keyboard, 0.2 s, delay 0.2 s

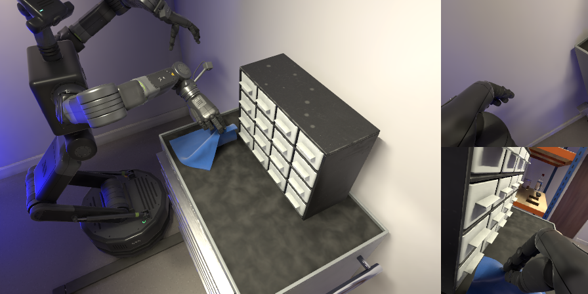R -23 693 719, 41 91 -7, 42 -26 -87, 0, tips 14 38 125, 24 49 125, 6 53 127, -10 42 57, -22 41 51. L -168 595 1112, 0 100 0, -90 0 -44, 96, tips 15 12 123, 21 -106 124, 4 -106 125, -13 -107 122, -28 -104 102. Camera 796, -3 74 67, 100 4 0

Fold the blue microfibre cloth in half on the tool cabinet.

R> a11 f14 w23 k3 l2
